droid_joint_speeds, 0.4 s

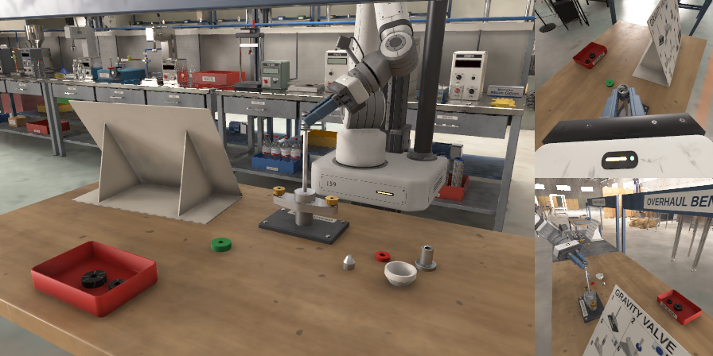R joints -31 1 134 -67 63 128, 453 21 251, 48 -66 -57, -81 -58 0, 18. Torso joints 505. Base. Camera 1275 421 420, -81 -50 -31, -52 85 -1

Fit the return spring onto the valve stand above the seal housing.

[0.00, 0.03, 0.02, -0.02, -0.02, 0.05, 0.88, 0.000, 0.000, 0.000, 0.000]
